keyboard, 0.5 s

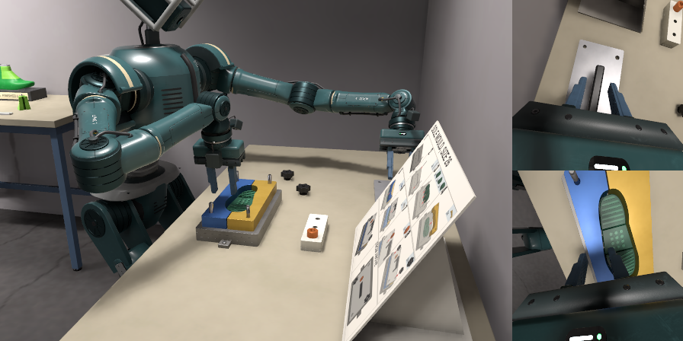R -84 403 1046, 7 99 16, 96 -2 -27, 38. L 370 412 1141, -13 79 -60, -98 0 21, 40. Base. Camera 484, -1 33 95, 100 2 0

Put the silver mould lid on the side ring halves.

R> d52 r32 s66 i3 e28 l5 z3 L> f26 x40
